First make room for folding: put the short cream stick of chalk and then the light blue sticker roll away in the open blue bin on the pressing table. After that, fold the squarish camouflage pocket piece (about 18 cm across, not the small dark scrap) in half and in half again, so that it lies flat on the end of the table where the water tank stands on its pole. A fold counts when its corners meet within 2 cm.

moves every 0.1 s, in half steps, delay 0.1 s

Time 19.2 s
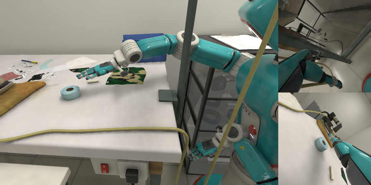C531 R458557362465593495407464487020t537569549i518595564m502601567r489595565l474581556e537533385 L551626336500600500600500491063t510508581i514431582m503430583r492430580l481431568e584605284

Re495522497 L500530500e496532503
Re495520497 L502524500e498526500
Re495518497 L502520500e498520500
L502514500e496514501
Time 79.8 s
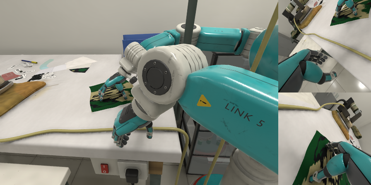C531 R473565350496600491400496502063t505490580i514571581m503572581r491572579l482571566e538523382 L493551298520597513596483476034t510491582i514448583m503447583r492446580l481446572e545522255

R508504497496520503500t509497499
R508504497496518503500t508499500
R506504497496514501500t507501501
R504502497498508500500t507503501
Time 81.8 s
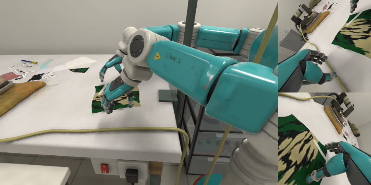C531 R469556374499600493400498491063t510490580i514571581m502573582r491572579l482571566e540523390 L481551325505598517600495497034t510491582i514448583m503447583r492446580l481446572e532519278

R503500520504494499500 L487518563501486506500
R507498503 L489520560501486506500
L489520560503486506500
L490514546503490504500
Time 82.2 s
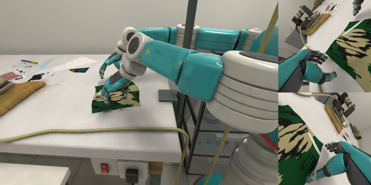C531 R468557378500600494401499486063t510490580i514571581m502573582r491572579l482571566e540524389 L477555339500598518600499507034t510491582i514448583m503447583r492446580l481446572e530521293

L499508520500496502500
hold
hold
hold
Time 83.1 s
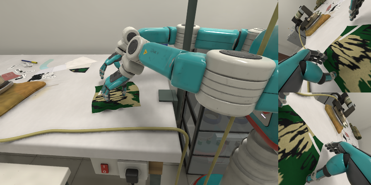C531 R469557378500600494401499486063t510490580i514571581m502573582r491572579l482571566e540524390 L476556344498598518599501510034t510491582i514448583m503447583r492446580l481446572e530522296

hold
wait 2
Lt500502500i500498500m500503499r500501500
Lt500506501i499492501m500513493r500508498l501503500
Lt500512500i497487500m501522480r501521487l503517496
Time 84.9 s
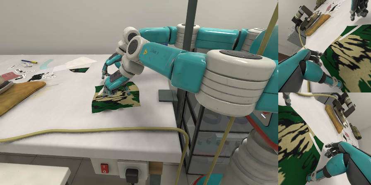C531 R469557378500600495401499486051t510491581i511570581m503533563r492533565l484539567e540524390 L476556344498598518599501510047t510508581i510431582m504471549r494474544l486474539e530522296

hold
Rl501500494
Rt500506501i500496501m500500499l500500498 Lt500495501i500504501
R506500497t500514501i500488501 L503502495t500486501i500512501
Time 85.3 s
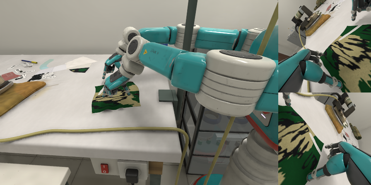C531 R469557378500600495401499486047t510492581i511569582m504528550r494526544l486525541e540524390 L476556344498598518599501510047t510508581i510431582m504471549r494474544l486474539e530522296

R506504497t500514501i499487501 L503508493502498502500t500486501i500513501
R506508497t500511500i499489500 L503510495t500488500i500511500
R508512497t500503500i500497500r500500499 L504512497500500500500r500500499
R508512497t500499500i500499500 L504514497t500501500i500501500
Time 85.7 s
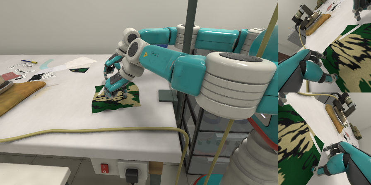C531 R468558378500600494401499486025t510507582i510555583m504529549r494526544l486525539e540525390 L476558343497598519599501511025t510493582i510445583m504471549r494474544l486474539e529523296

R508512499t500501500i500498500 L504514497t500499500i500501500
R508512499 L504514497t500491499i501513498
R508512497 L506514497t500499500i500501500
R508510497t500506499i501493499 L506510497t500501500i500498500
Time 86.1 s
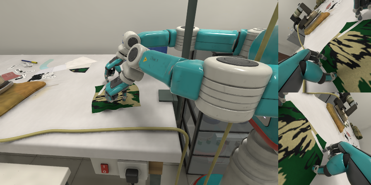C531 R469561378500600495401499486023t510508582i510553583m504529549r494526543l486525539e540526390 L476562343497598519599501511016t510488582i510452582m504471549r494474543l486474539e529525296

R508508497t500501500i500500499r500500501 L504508497
Ri500501500
R506502497 L504502497
Rt500499500
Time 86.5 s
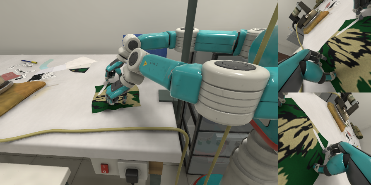C531 R469563378500600495401499486021t510510582i510552583m504529549r494526544l486525539e540527390 L476563343497598519599501511022t510491582i510447583m504471549r494474543l486474539e529526296

hold
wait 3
L506498497
L506496497
hold
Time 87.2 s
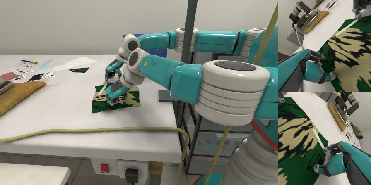C531 R468563378500600495401499486022t510509582i510552583m504529549r494526544l486525539e540527390 L476563343497598519599501511022t510491582i510447583m504471549r494474543l486474539e529525295

hold
hold
R508500497 L504502497
R508506497 L504508499
R508510497 L504510499
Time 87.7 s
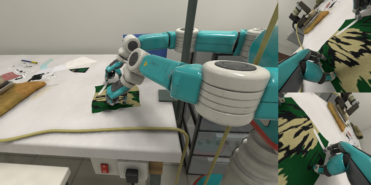C531 R468564378500600495401499486022t510509582i510552583m504529549r494526544l486525539e540527390 L476564343497598519599501511022t510491582i510447583m504471549r494474543l486474539e529526296

R508508497 L504508499
hold
hold
L502506500
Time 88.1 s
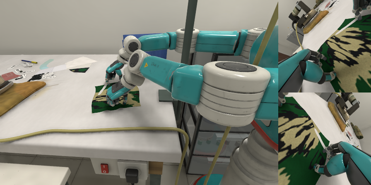C531 R469564378500600495401499486021t509510582i510553583m504529549r494526544l486525539e540528389 L476564343497598519599501511022t510491582i510447583m504471549r494474543l486474539e529526296

R504504499t501498500
Rt501505500i500495500 Lt500495500i500505500
L504504499
Ri500495500 Li500505500
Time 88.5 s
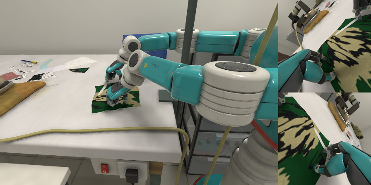C531 R469564378500600495401499486019t509510582i510551583m504529549r494526544l486525539e540528389 L476564343497598519599501511019t510490582i510450583m504471549r494474543l486474539e529526296

Ri500494500 Li500505500
Ri500494500 Lt500495500i500506500
Rt500501500i500493500 Li500506500
Ri500492499 Li500507500
Ri501491499 L502504500t500494500i501508500
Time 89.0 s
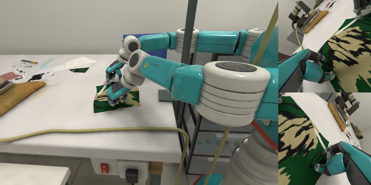C531 R469564378499600494401499486017t509511582i509547584m504529549r494526544l486525539e540528389 L476564343497598519599501511016t510488582i510454584m504471549r494474543l486474539e529526296

Ri501490499 Lt500494499i501509499
R508504499 L504504499t500494500i501510499
Ri501492499 L506504499t499495500i500506499
Ri501491499 Lt499496500
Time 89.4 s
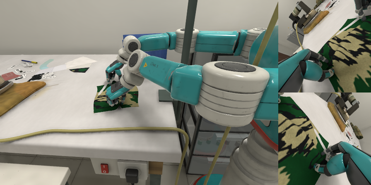C531 R468564378499600494401499486015t510511582i510544584m504529549r494526544l486525539e540528390 L476564343497598519599501511008t510482582i510457584m504471549r494474543l486474539e529526296

R508504499i501490499 Lt500495500
Lt500495500
Rt501508499i502489497r500500499 Lt500495500
Rt501512498i503486495m500500498r500500498l501500498 Lt500494500
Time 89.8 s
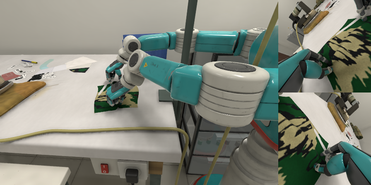C531 R468564378499600494401499486011t510513582i510539584m504529549r494526544l486525539e540528390 L476564343497598519599501511003t510477582i510457584m504471549r494474543l486474539e529526296

Rt501511498 Lt500494500
Rm500500498r500500498 Lt500494500
Rt500506499i500497499m500500498r500500498l500500498 Lt500493499
R506504499m500500498
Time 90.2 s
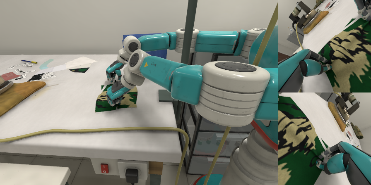C531 R469564378500600495401499486000t510520581i513529581m504529547r494526541l486525537e540528390 L476564343497598519599501511000t510472583i510461583m504471549r494474543l486474539e529526296

Ri500496499m500500498r500500498 L502506498t501493498i501505499
Rt500506499m500500498r500500498l500501499 Lt501488496i502510497m500500499r500500499
R504506497i500495498m500500498 Lt501487495i502511496m500500498r500500498l501500498
Rt500506499r500501499l500501499 L502504500
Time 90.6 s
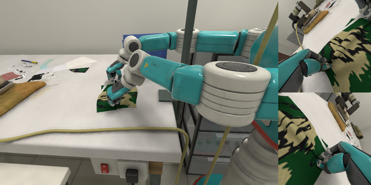C531 R469564378500600494401499486000t510520581i512529581m504529544r494526539l486526535e540528389 L476564343497598519599501511000t511471583i511462583m504471548r494474542l486474538e529526296

Rt501507498i501494497 Lm500500498r500500498
Rm500501499 Lm500500498r500500498l500500498
Rr500501499l500501499
Lm500500498r500500498
Ll500500499
Lm500500498r500499499
R504502499 L502502500m500500498l500499499
R504498499 L502498500
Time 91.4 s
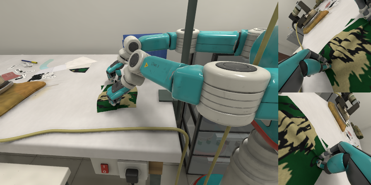C531 R469564378500600495401499486000t510520581i512529581m504530543r494528538l486528534e540528389 L476564343497598519599501511000t510471583i511462583m504471544r494473538l486474535e529526296

R504490499 L502490498r500499499
R506480499 L504480497
R510470499500502502500 L505470495500504500500
R510466499500506502500 L503466495500506500500
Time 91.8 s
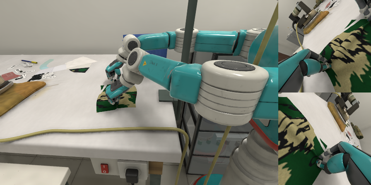C531 R469562378500600495401499486000t510520581i512529581m504530543r494528538l486528534e540526391 L476562343497598519599501510000t510471583i511462583m504471543r494472538l486473535e529524295

R510466497500508500500 L499466496500506502500
R510466497500508500500 L495466495500508502500
R510464499500510500500 L495466495500510500500
R512464498500512500500 L493466497502512500500
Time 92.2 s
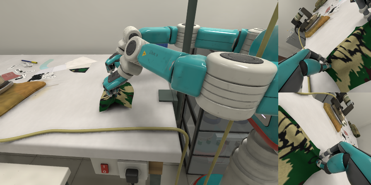C531 R469555378499600495400499492000t510520581i512529581m504530543r494528538l486528534e541522391 L475554343498598519600501505000t510471583i511462583m504471543r494472538l486473535e530522295

R514468498500512500500 L493468497500512500500
R512470498500510500500 L495470497500512500500
R510472497500508500500 L497474496500510500500
R508478497500508500500 L499478496500506500500
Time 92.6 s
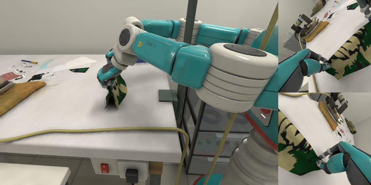C531 R471547378499600494400499501000t510520581i512529581m504530543r494528538l486528534e542519392 L472547343500598519600501495000t510471583i511462583m504471543r494472538l486473535e530519297

R508486497 L501484496500504500500
hold
L506498497
hold
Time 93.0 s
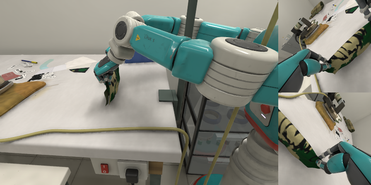C531 R471546378499600494400499503000t510520581i512529581m504530543r494528538l486528534e542518392 L472545342501598519600501493000t510471583i511462583m504471543r494472538l486473535e530519298

hold
hold
hold
hold
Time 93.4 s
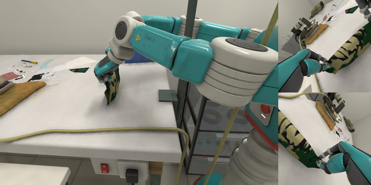C531 R471546378499600494400499503000t510520581i512529581m504530543r494528538l486528534e542518392 L472545342501598519600501493000t510471583i511462583m504471543r494472538l486473535e530519298

R504498499 L506502497
hold
R506500497
hold
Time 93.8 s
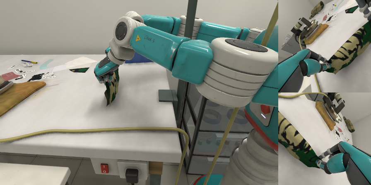C531 R471546378499600494400499503000t510520581i512529581m504530543r494528538l486528534e542518391 L472545342501598519600501493000t510471583i511462583m504471543r494472538l486473535e530519298

hold
hold
hold
hold
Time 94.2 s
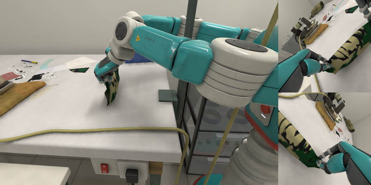C531 R471546378499600494400499503000t510520581i512529581m504530543r494528538l486528534e542518391 L472545342501598519600501493000t510471583i511462583m504471543r494472538l486473535e530519298

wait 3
R510498497501504508500 L505498495501504508500
R514500496502508516500 L505500493502506516500
R520508497503510520500e517496532 L507508495503508520500
R522516497501510520500 L509518495501508522500
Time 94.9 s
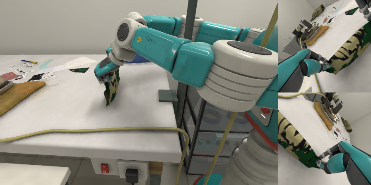C531 R472546378491600496401492507000t510520581i512529581m504530543r494528538l486528534e545517397 L472546342494598520599508490000t510471583i511462583m504471543r494472538l486473535e530520293

R528522496501510520500 L514524496501508522500
R531526493503508522500 L520528495503508522500e501518465
R533528493503506522500 L525530494503506522500e502514469
R533528493503504522500 L531530493503504520500
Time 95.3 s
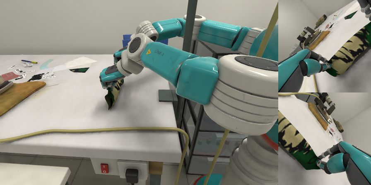C531 R477551377476597499404476513000t510520581i512529581m504530543r494528538l486528534e550519405 L474551341479595522596525485000t510471583i511462583m504471543r494472538l486473535e530523285

R536528495503502520500 L534530495503502520500
R536530495503500518500 L534532495503500518500
R534528495503500518500 L534528495505500518500
R534524495502500516500 L534526495504500516500
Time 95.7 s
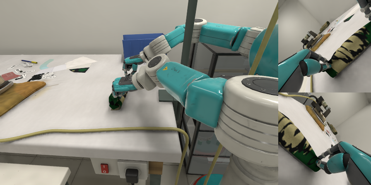C531 R483557377462592500409462514000t510520581i512529581m504530543r494528538l486528534e554524410 L480558341466591524591538484000t510470583i511462583m504471543r494472538l486473535e531528279

R532518495502500514500i501495498 L534520495502500512500
R528516496501500510500 L530516496501500510500
R524512497501500506500 L524512497501500508500
R518506497501500504500t501509498i501493496 L518508497
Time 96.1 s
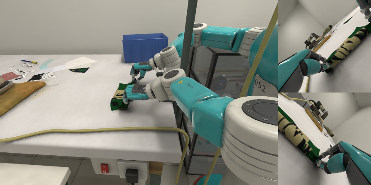C531 R490562376453588501413453513000t510520581i513529581m504530543r494528538l486528534e558528412 L487562340457587526587547485000t510470583i511462583m504471543r494472538l486473535e532533277

R510502497t501510498i501492496 L510502497500500502500
L504500497
hold
R504498499
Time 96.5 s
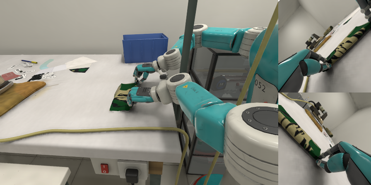C531 R491562376452588501413453513000t510521582i512529581m504530543r494528538l486528534e558528413 L488563340457586526587548485000t510470583i511462583m504471543r494472538l486473535e532533277

hold
hold
Rt501510497
hold
R500498498 L500498500
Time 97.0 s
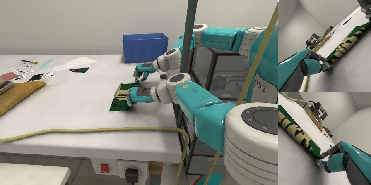C531 R491562376452588501413453513000t510521582i512529581m504530543r494528538l486528534e558528413 L488563340457586526587548485000t510470583i511462583m504471543r494472538l486473535e532533277

R498498500
hold
hold
R502498498
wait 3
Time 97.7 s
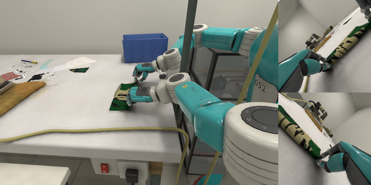C531 R490562376452588501413453513000t510521582i512529581m504530543r494528538l486528534e558528413 L488563340457586526587548485000t510470583i511462583m504471543r494472538l486473535e532533277

Rt501508498i501493497l500500501 L502496498t500490497i501509497r500500501
Rt501502499i500503500m500499503r500499502l501499502 L502494498t500500499i500502498m500501502l500500501
Rt500496500i498513501m500499505l501498503 Lt500511500i500495500m500500503r500501504l500501503
R502496500t500494500i497517501m500500504r500499505l500499502 Lt500513500i499492500m500500506r500501503
Ri498516500m500500504 Lt500514499i499491500m500500504
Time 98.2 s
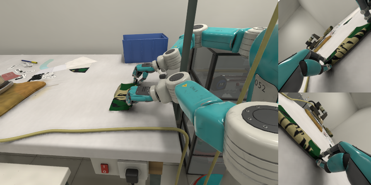C531 R490562376452588501413453513005t510519582i511539583m504529547r494527540l486526537e558528413 L488562340457586526587548485003t510477583i510458583m504471546r494473541l486474537e532533277

Ri499509500l500500501 Lt500508499i500495500r500500503l500501502
Ri500503500m500500501l500500502 Li500498500m500500501
Lt500501500
hold
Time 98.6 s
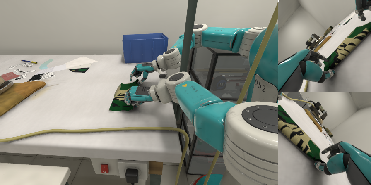C531 R490562376452588501413453513013t510515582i510547583m504529549r494527543l486526539e558528413 L488562340457586526587548485013t510485582i510453583m504471549r494473544l486475539e532533277

hold
R506492497501498494500m500500501 L506492497499502496500
R510484497500496486500 L510484497499502490500
R505476495501490480500 L509476491498500484500
R497472494502482475500t500494500i500506500 L506470485497500478500t500506500i500495500
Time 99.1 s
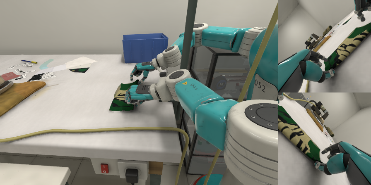C531 R491560376459591501410459511013t510515582i510547583m504529549r494527543l486526539e558525413 L489560340461589525589543484013t510485582i510453583m504471549r494473544l486475539e532530276

R493472491504476475500 L501464476496502474500t500509500i500491500e504456487
R490474487505472477500 L497462464494502475500
R489480483506468483500 L497464450493504479500t500505500
R491488481507464491500e486482484 L500470441493506483500
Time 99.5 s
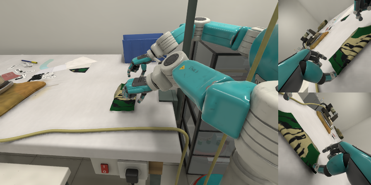C531 R489555374475597498403475492021t510510582i510553583m504529549r494527543l486526539e556519411 L489553334478595522595526482025t510493582i510445583m504471549r494473544l486475539e534521271

R493496479507464495500 L499474436494506485500
R493500479509464495500 L498476434492506485500
R493502479509464495500 L498478434492506485500
R493500479509464495500 L499478437492506485500
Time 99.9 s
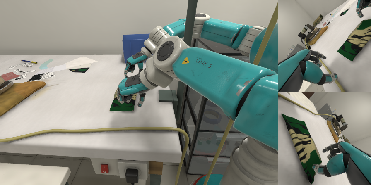C531 R487554370481598498408481465022t510509582i510553583m504529549r494527543l486526539e554517408 L488548320491598518596514476027t510494582i510444583m504471549r494473544l486475539e539518263

R493500479509464495500 L502486461
R493500477509462493500
R493500477507462493500
R493502479507464495500 L502500500
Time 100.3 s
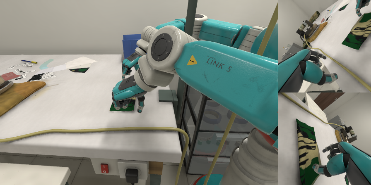C531 R485554365486599500420489441022t510509582i510553583m504529549r494527543l486526539e549519403 L488546313496599516596508474027t510494582i510444583m504471549r494473544l486475539e541517261

R495502480510464497500
R497502482508462497500
R500504484506462499500
R502506488506462501500
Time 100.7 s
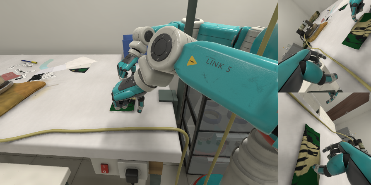C531 R483555361489599501439494421022t510509582i510553583m504529549r494527543l486526539e545521398 L488546313496599515596508474027t510494582i510444583m504471549r494473544l486475539e541517261

R503506490504462501500
R503506490504462501500
R503506492505462503500
R505506491505464503500
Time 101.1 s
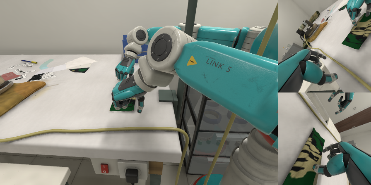C531 R483557359488599502464497407022t510509582i510553583m504529549r494527543l486526539e541524392 L488546313496599515596508474027t510494582i510444583m504471549r494473544l486475539e541517261

R505508491504464501500
R505506491504464501500
R505504493502478502500
hold
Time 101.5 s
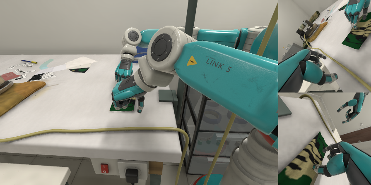C531 R483558357486599501489499401022t510509582i510553583m504529549r494527543l486526539e538525385 L488546313496599515596508474027t510494582i510444583m504471549r494473544l486475539e541517261

hold
hold
hold
R508498501
R510498503
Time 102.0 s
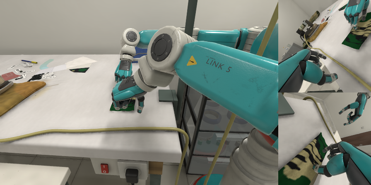C531 R483558357486599501490499401022t510509582i510553583m504529549r494527543l486526539e538525385 L488546313496599515596508474027t510494582i510444583m504471549r494473544l486475539e541517261

hold
hold
hold
R508508501502498500500
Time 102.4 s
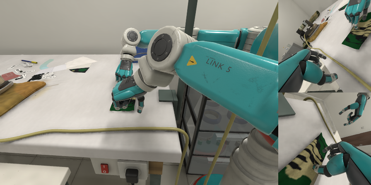C531 R483558357486599501490499401022t510509582i510553583m504529549r494527543l486526539e539525386 L488546313496599515596508474027t510494582i510444583m504471549r494473544l486475539e541517261

R508518501
R508520501
R506518501
R506512501
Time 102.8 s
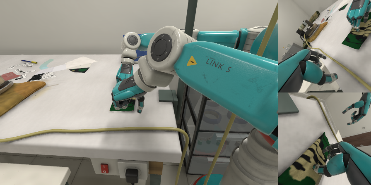C531 R483563357486599502491500400022t510509582i510553583m504529549r494527543l486526539e539528386 L488546313496599515596508474027t510494582i510444583m504471549r494473544l486475539e541517261

R506506499
R506502499
hold
hold
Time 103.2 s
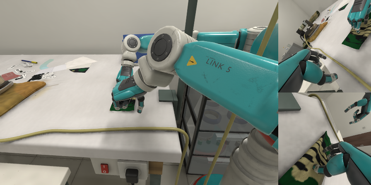C531 R483564357486599502491500400022t510509582i510553583m504529549r494527543l486526539e539528386 L488546313496599515596508474027t510494582i510444583m504471549r494473544l486475539e541517261

hold
R506502501
R506506501
R506508499
R506506499
L502500502
